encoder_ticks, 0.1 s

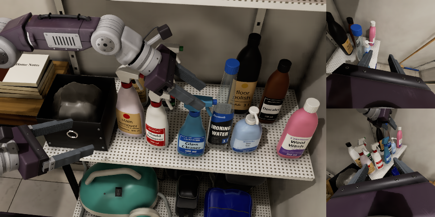R joints -16 2 135 127 34 -144, 465 48 303, 66 65 -37, 70 -71 0, 88. L joints -1 44 43 -1 41 1, 740 181 336, 78 0 -62, 0 -100 -1, 56. Torso joints 609. Camera 710 -384 913, -7 66 -75, 99 10 0
1868,2068,3580,3490,2432,413,88,2038,2554,2542,2034,2509,2062,56,609

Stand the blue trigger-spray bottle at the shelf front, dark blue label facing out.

done
